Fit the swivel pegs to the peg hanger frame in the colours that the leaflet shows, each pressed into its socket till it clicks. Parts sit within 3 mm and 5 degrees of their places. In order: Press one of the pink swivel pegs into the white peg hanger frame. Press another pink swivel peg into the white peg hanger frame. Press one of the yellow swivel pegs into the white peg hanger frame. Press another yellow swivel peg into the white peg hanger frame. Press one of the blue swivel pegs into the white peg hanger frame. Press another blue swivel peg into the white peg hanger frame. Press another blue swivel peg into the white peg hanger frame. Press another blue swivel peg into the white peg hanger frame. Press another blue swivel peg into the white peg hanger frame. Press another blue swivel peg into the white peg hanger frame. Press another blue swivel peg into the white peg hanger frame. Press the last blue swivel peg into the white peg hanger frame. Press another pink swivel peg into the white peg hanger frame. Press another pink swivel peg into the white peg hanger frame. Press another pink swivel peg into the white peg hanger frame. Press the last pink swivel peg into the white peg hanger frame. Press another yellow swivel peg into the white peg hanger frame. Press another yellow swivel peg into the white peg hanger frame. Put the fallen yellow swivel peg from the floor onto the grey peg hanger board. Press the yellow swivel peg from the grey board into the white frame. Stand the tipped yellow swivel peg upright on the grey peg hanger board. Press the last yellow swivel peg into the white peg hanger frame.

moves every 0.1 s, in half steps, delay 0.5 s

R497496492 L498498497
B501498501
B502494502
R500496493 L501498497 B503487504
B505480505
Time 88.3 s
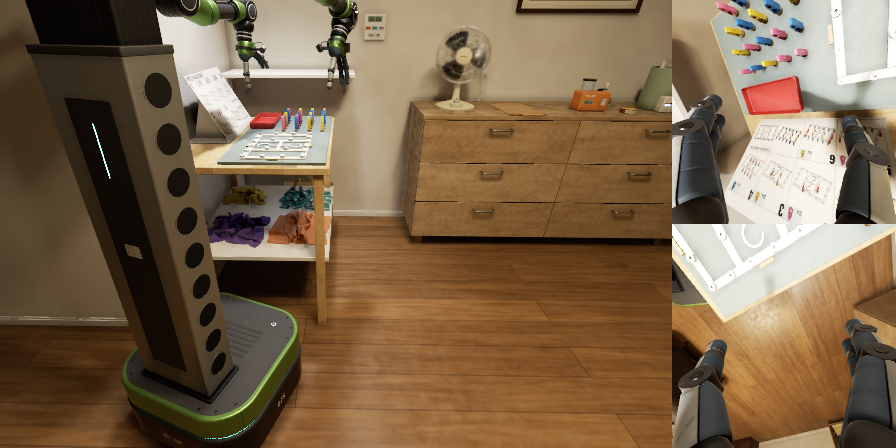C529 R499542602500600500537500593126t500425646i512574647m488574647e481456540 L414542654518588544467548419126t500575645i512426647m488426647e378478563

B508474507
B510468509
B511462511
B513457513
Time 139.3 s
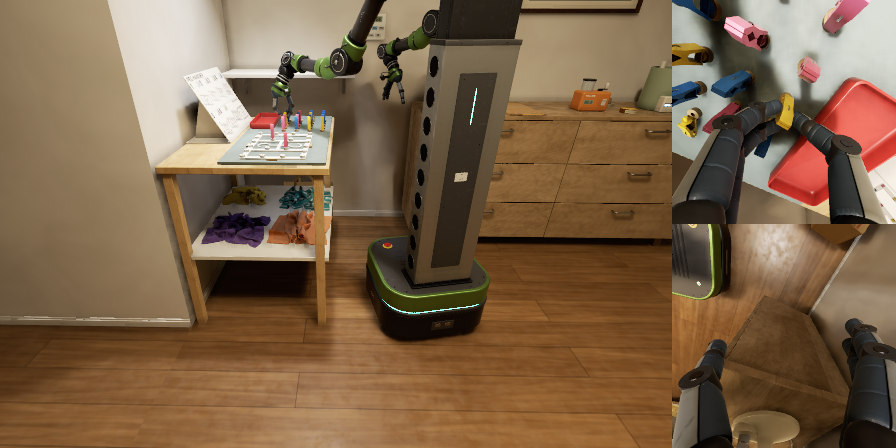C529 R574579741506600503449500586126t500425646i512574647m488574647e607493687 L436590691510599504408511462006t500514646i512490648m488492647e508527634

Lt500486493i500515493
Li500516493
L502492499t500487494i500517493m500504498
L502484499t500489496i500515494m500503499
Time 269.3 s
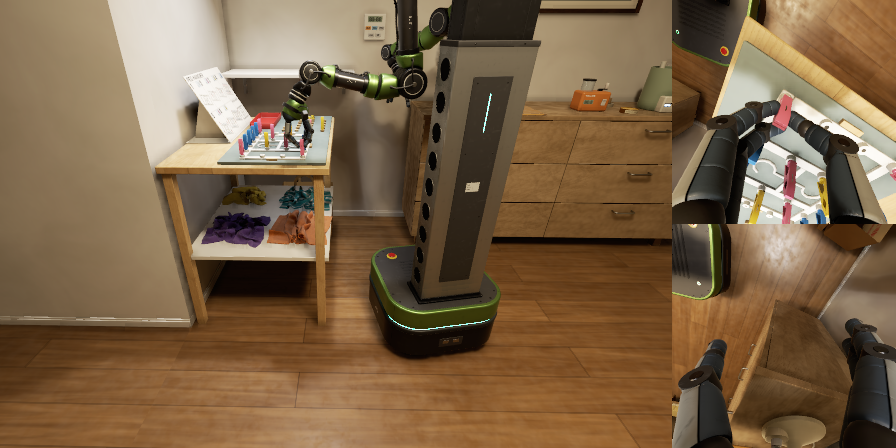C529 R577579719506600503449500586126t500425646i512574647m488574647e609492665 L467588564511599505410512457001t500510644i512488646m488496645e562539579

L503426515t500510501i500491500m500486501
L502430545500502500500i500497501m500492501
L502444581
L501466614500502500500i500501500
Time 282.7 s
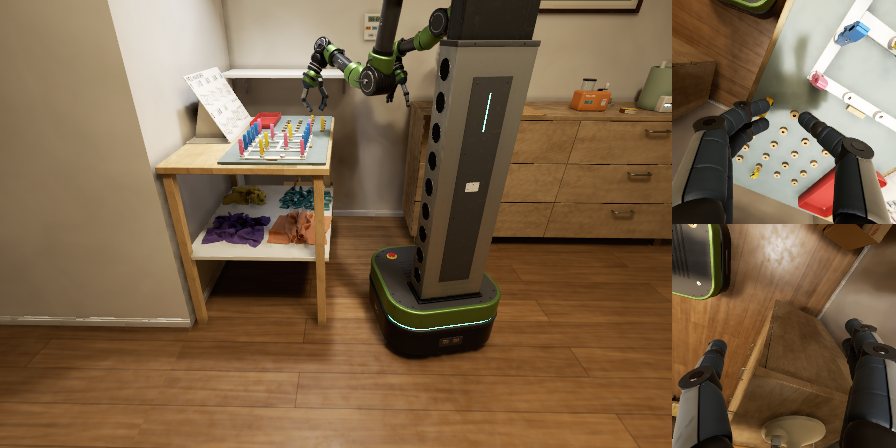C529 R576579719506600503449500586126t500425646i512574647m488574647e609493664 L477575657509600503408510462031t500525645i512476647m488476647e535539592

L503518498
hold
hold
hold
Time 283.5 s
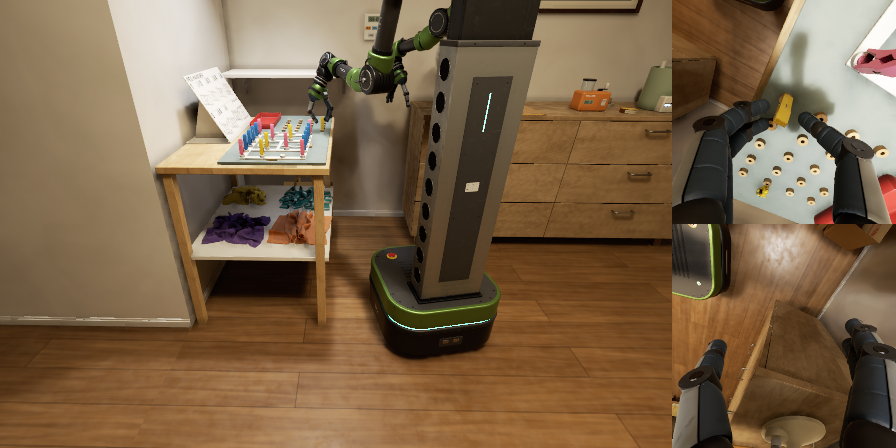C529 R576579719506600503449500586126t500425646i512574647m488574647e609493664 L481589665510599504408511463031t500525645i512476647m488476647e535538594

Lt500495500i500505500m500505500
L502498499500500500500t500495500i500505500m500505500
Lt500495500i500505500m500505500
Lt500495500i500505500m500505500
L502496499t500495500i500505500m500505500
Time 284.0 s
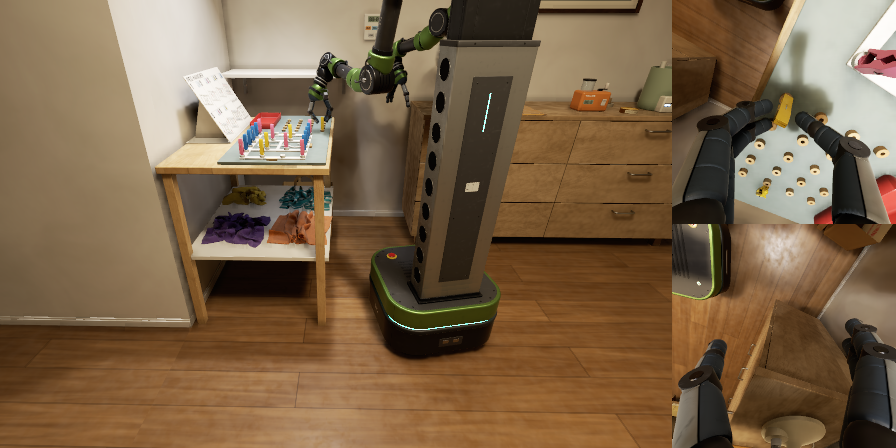C529 R576579719506600503449500586126t500425646i512574647m488574647e609493664 L481589665509599504408510462023t500521645i512480647m488480647e535538594

L502494499t500495500i500505500m500505500
L502490499t500501500i500501500m500505500
L502480499t500501500m500505500
L502466499m500505500
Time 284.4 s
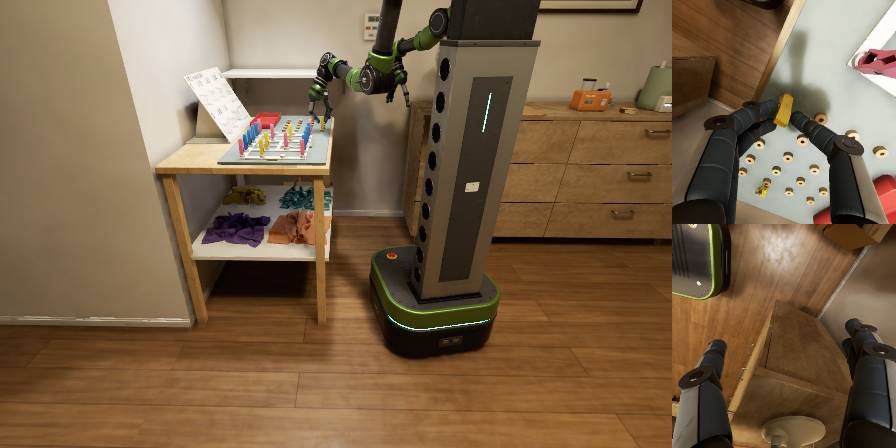C529 R576579719506600503449500586126t500425646i512574647m488574647e609493664 L481589665509599504408510462012t500515645i512486647m488486647e535538594

L501438497t500493498i500506498m500503499
L500410493t500487494i500510496m500506496
L496398476t500483492i500514494m500508495
L489402456t500486493
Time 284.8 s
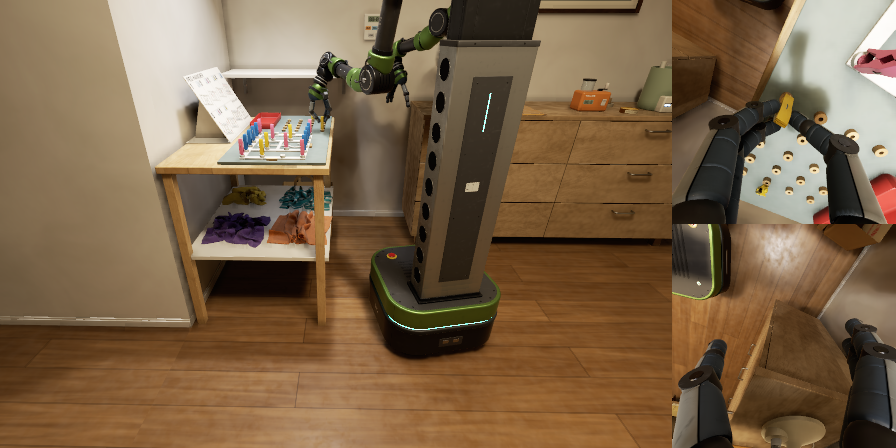C529 R576579719506600503449500586126t500425646i512574647m488574647e609493664 L481588665509599504408510462007t500513646i512487648m488492647e535538594

L479426424499498498500i500515494
L470452397t500488495m500505498
L464476377
L461490369499498498500
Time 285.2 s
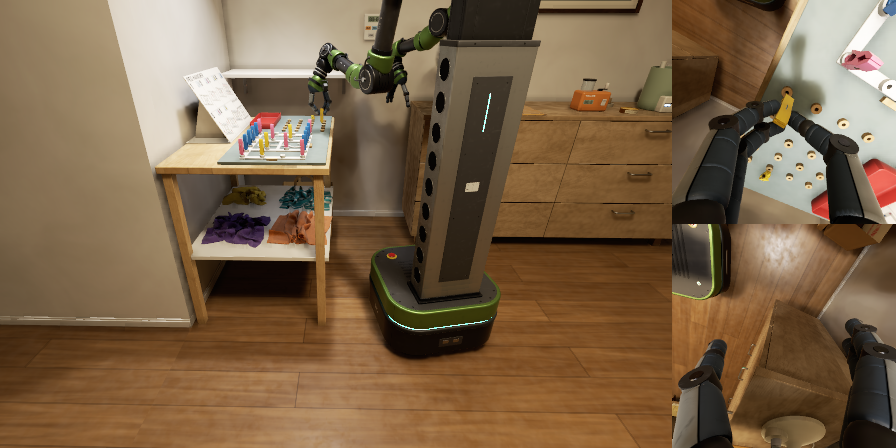C529 R576579719506600503449500586126t500425646i512574647m488574647e609493664 L481576664509599505408510462000t500510644i512488647m488496645e535538595

L460496367
L460498365497498499500t500490496i500514494m500503499
L460498365t500489495i500515493m500504498
L460498365497498499500t500488495i500516493
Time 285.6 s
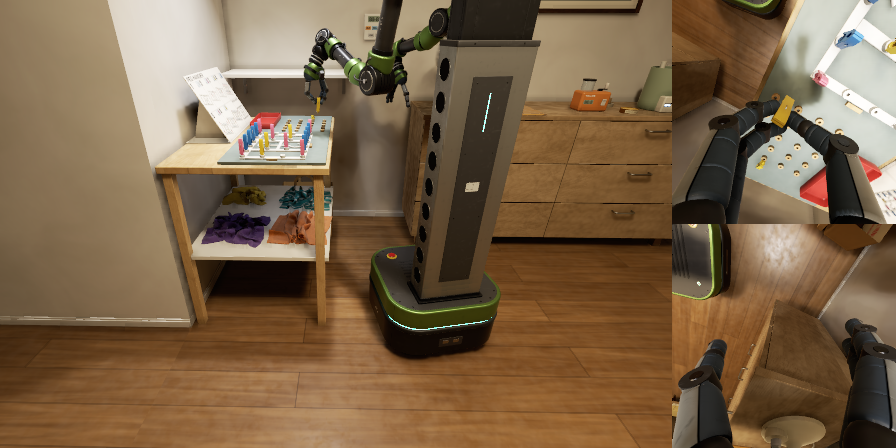C529 R576579719506600503449500586126t500425646i512574647m488574647e609493664 L477567652510599505408511461000t500509644i512488647m488497644e535539592

L460498365498496501500
L459498366
L459500363
L459498363497498499500
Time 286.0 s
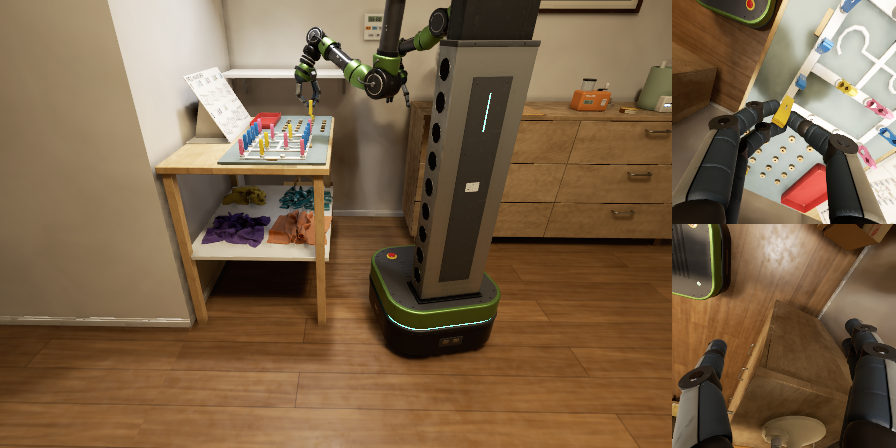C529 R576579719506600503449500586126t500425646i512574647m488574647e609493664 L469566628511599504409512460000t500509644i512488647m488497645e541540581

L460500365
L460498365497498499500
L459500366
L460506367498498501500
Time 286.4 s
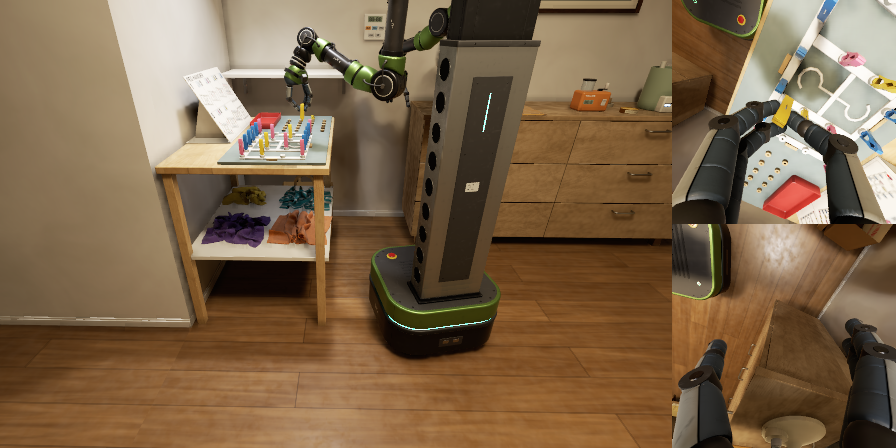C529 R576579719506600503449500586126t500425646i512574647m488574647e609493664 L463566608511599504410512459000t500509644i512488647m488497645e544540577

L463524380498498501500
L470546399
L481566430
L490576461
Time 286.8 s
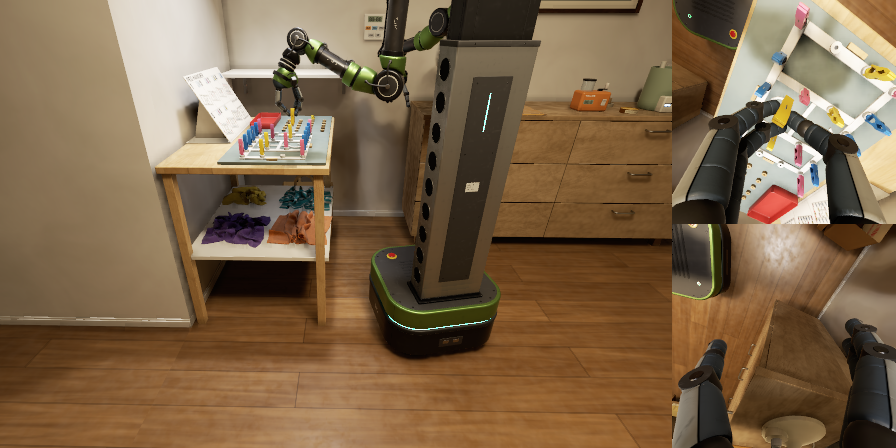C529 R576579719506600503449500586126t500425646i512574647m488574647e609492664 L455566583512599504410513458000t500509644i512488647m488497645e544540577

L498566482500498500500
L500548493
L501528497t500490496i500515494m500502500
Lt500492497i500513494m500500501
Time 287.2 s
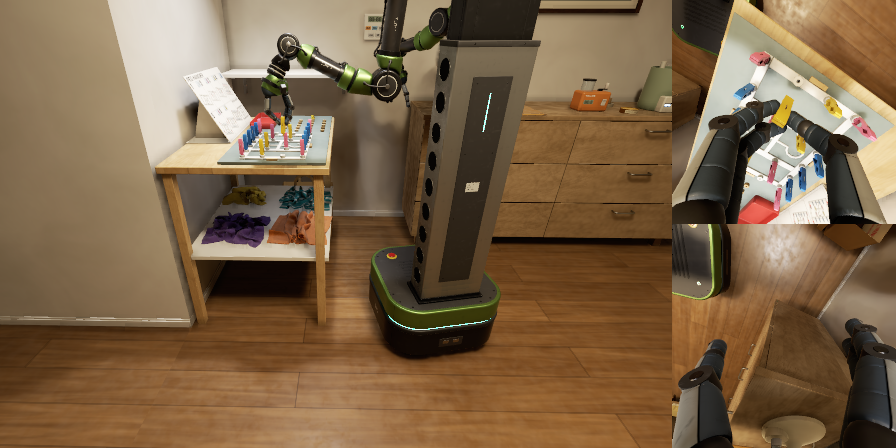C529 R576579719506600503449500586126t500425646i512574647m488574647e609492664 L449572566512599504411513457000t500509644i512488647m488497645e541540576

hold
Lm500501499
hold
hold
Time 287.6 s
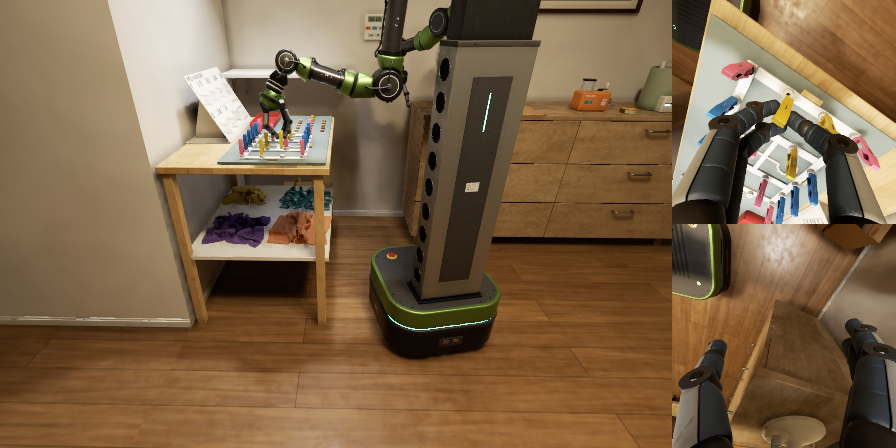C529 R577579719506600503449500586126t500425646i512574647m488574647e609492665 L449582564513599504411513456000t500509645i512488647m488497645e542540576

L503506498501500497500
L503514498
L503520498501500497500
L502522499501500497500
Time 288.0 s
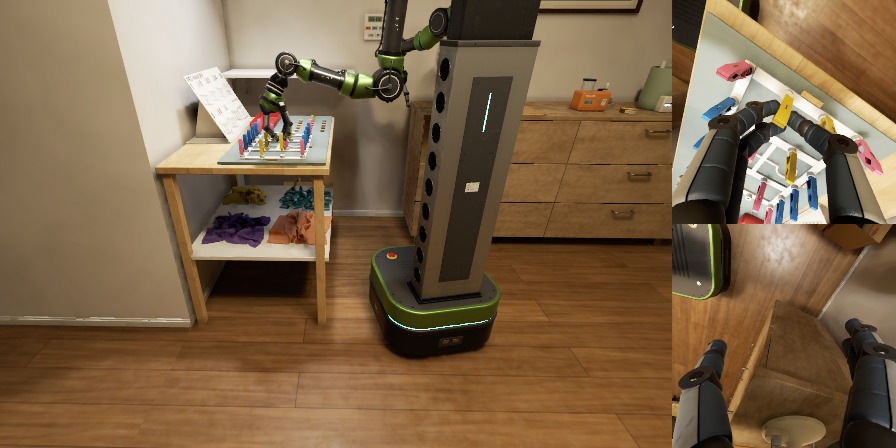C529 R576579719506600503449500586126t500425646i512574647m488574647e609492664 L449582564512599504411513456001t500510645i512488647m488496645e542540576

L502526499
L502528499
L503524498i500514494
L504518499t500490496i500515494m500502499
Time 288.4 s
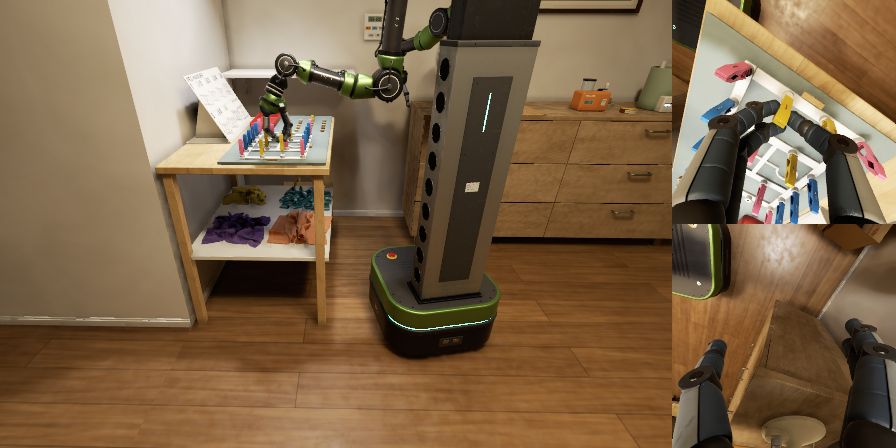C529 R576579719506600503449500586126t500425646i512574647m488574647e609492664 L449584564514599504411514456001t500510645i512488647m488496645e542540576

Lt500489495i500517493m500503499
Lt500489495m500504499
hold
hold
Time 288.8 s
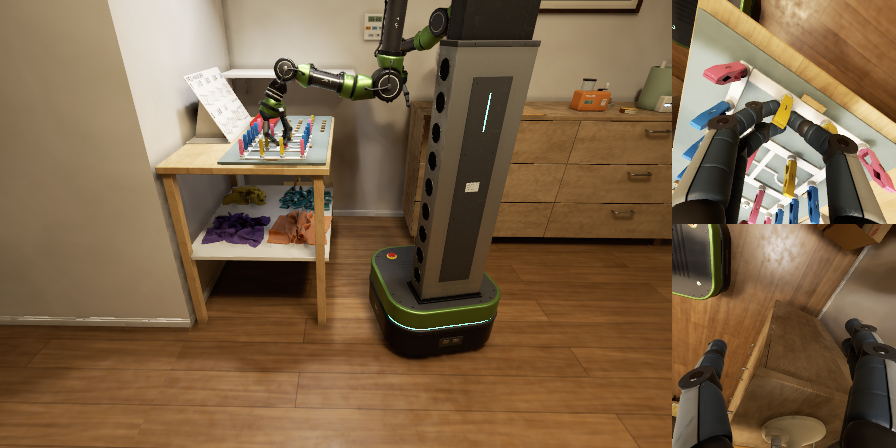C529 R577579719506600503449500586126t500425646i512574647m488574647e609492664 L449588564514599504411515456000t500509644i512488647m488496645e542540576

L504506499t500494498i500509497m500502499
L504502499t500500501i500501500m500499500
L504500499t500502500i500499500m500498500
L504496499t500503500i500498500m500497500
L503486498t500504500i500497500m500496500
L503472498t500509500i500492500m500487501
L503444498t500517500i500485499m500479501
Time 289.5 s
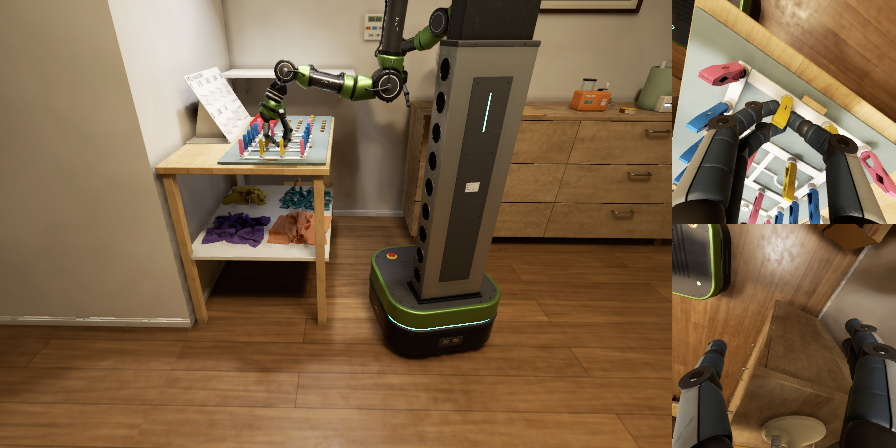C529 R577579719506600503449500586126t500425646i512574647m488574647e609492665 L448588564514599504411515456000t500509644i512487647m488497645e542540576

L504420499t500515501i500488500m500481502
L512396499t500510501m500487501
L523386499
L545390498t500502500i500499500
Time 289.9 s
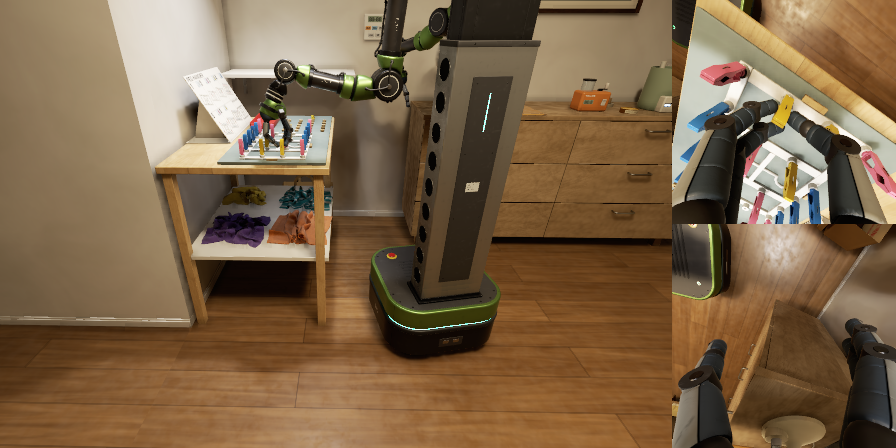C529 R576579719506600503449500586126t500425646i512574647m488574647e609492664 L449588564515599504411515456006t500512645i512485647m488494645e542540576

L565402499
L578424500m500499500
L577446498
L562468498
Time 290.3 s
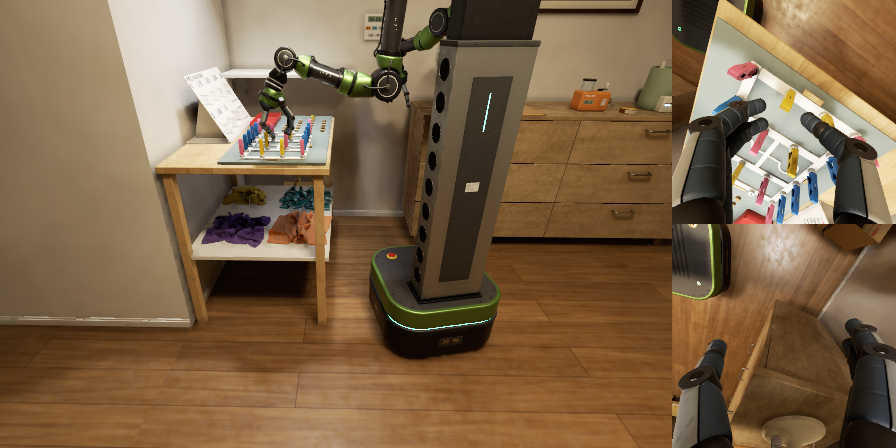C529 R577579719506600503449500586126t500425646i512574647m488574647e609492664 L449577564514599504411515456038t500528645i512472647m488474647e540540576

L543482499
L523490499
hold
hold
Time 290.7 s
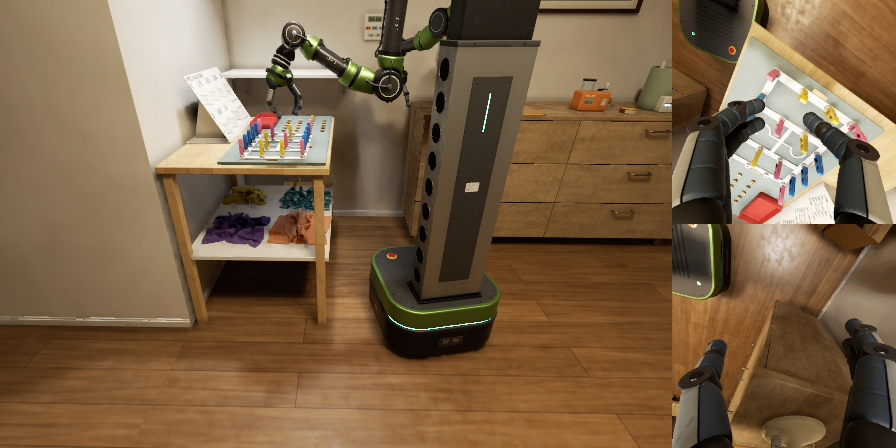C529 R576579719506600503449500586126t500425646i512574647m488574647e609492664 L458560564514599504411514456042t500530645i512471647m488471647e543540576

hold
R494512492504496502500 L503498498
R485528481509492503500
R469550463519486506500
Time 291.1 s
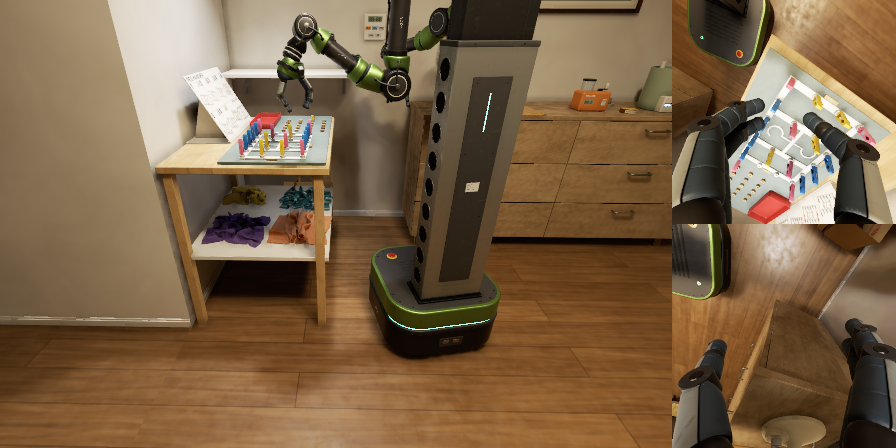C529 R577579719506600503449500586126t500425646i512574647m488574647e609492664 L466556564514599504411515456042t500530645i512471647m488471647e549540577

R461564447526482509500
R458566432531478513500
R464560423532476514500
R474548413532476514500
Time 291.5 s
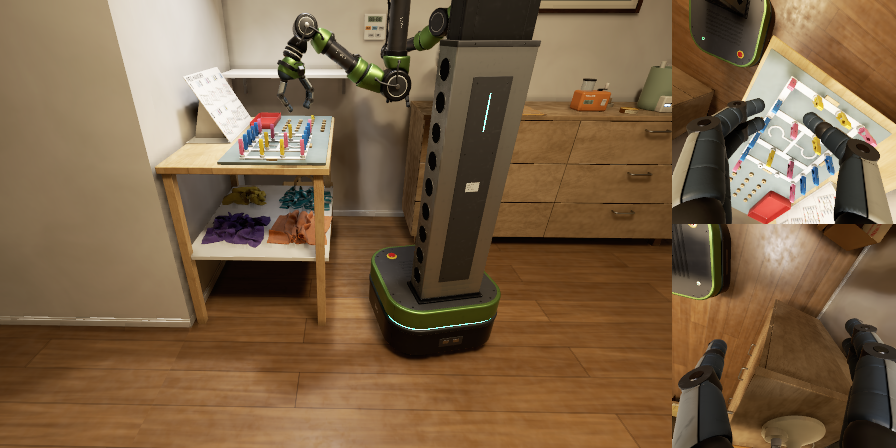C529 R576580718505600504449499586126t500425646i512574647m488574647e609495663 L466556564515599504411515456042t500530645i512471647m488471647e549540577

R483536408532476514500
R494522400530476516500
R503508396531476517500
R514490390530476518500
